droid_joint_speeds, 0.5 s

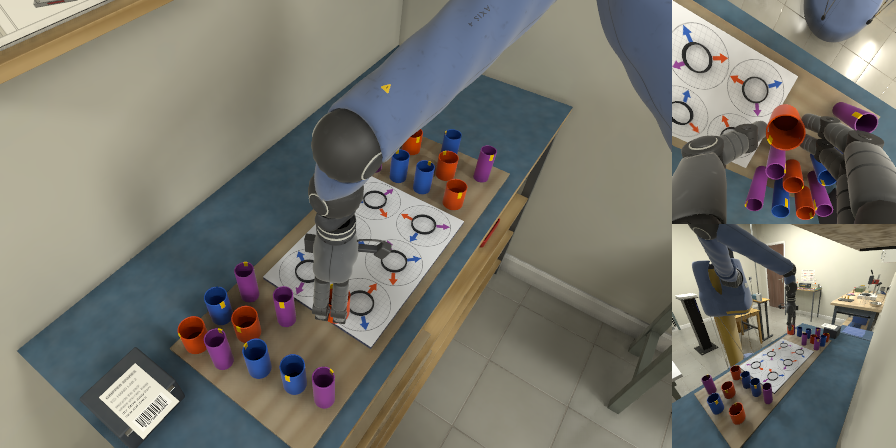R joints -13 116 0 124 -64 13 58, 521 -577 147, 0 0 -100, 31 95 0, 41, tips 0 -32 176, 15 32 178, -15 31 177. Torso joints 705. Camera 583 -109 887, -9 -65 -76, -99 13 0

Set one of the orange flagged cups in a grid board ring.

[0.20, -0.11, -0.22, 0.04, -0.07, -0.12, 0.63, 0.83, 0.000, 0.000, 0.000, 0.000, 0.000, 0.000, 0.000, 0.000, 0.000, 0.001]
